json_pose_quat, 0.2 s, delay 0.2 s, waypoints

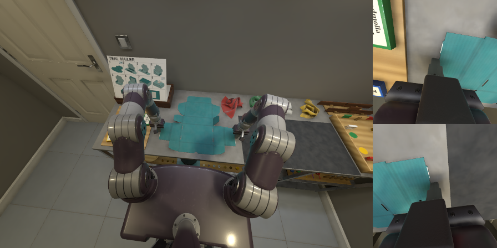R 467 -311 12, 1 -1 -100, 0 -100 1, 0. L 462 255 12, 0 1 -100, 1 -100 -1, 0. Base. Head 6 58. Camera 12 4 855, 53 6 -85, 10 -99 0
{"right": {"position": [0.467, -0.311, 0.012], "rotation": [0.003, 1.000, 0.002, 0.003], "gripper": 0.000}, "left": {"position": [0.462, 0.255, 0.012], "rotation": [0.004, -1.000, -0.006, 0.001], "gripper": 0.000}, "base": [0.000, 0.000, 0.000], "head": [0.104, 1.011]}

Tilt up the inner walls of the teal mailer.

{"right": {"position": [0.466, -0.279, 0.016], "rotation": [0.003, 1.000, 0.002, 0.001], "gripper": 0.005}, "left": {"position": [0.461, 0.281, 0.016], "rotation": [-0.001, -1.000, -0.004, 0.001]}}
